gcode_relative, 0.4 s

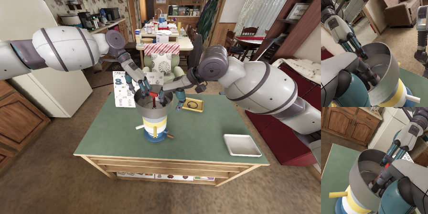R 565 -51 1098, 0 1 -100, 50 87 1, 50, tips 22 23 153, 30 93 155, 6 93 154. L 661 120 1097, 0 0 -100, 50 87 0, 51, tips 22 -22 153, 30 -93 155, 5 -93 154. Base. Head 0 45. Camera 191 0 1458, 71 0 -71, 0 -100 0

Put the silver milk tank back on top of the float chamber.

T1 G91 G1 X0.1 Y-0.1 Z34.3 A0.0 B0.0 C0.0 S50.0
T2 G91 G1 X0.2 Y0.3 Z34.6 A0.0 B0.0 C0.0 S50.7
